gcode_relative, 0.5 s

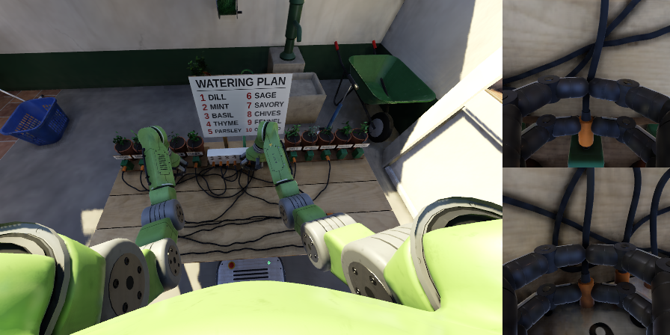R 552 -17 44, -2 31 -95, 1 95 31, 0, tips 19 -7 132, 18 7 131, -18 11 130, -18 -12 130. L 539 336 41, -2 0 -100, 1 100 0, 0, tips 18 8 131, 18 -6 131, -18 -11 130, -18 12 129. Base. Camera 103 -2 763, 52 -3 -85, -6 -100 0

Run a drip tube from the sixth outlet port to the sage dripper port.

T1 G91 G1 X-0.9 Y0.2 Z0.5
T2 G91 G1 X3.6 Y-0.1 Z0.5
